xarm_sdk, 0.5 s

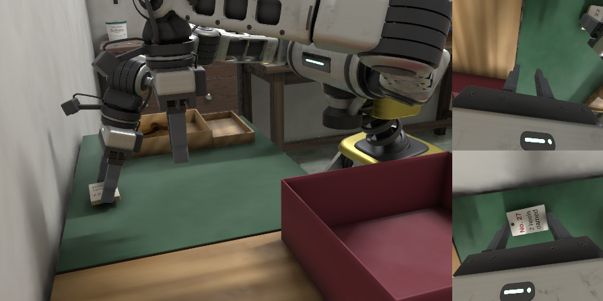R 592 78 28, 34 1 -94, 3 -100 0, 74. L 482 253 143, 0 0 -100, -10 -99 0, 32. Base. Camera 586 796 350, -29 -89 -36, -94 33 -5
right.set_servo_cartesian([591.9, 77.7, 28.3, -180.0, -19.6, 1.8])
right.set_gripper_position(570)
left.set_servo_cartesian([482.5, 253.1, 143.3, 179.9, 0.0, -5.9])
left.set_gripper_position(246)
base.move(0.0, 0.0, 0.0)

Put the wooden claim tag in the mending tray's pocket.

right.set_servo_cartesian([545.7, 38.4, 88.0, -179.8, -19.4, -23.3])
right.set_gripper_position(471)
left.set_servo_cartesian([482.3, 253.0, 143.5, 179.9, 0.0, -5.9])
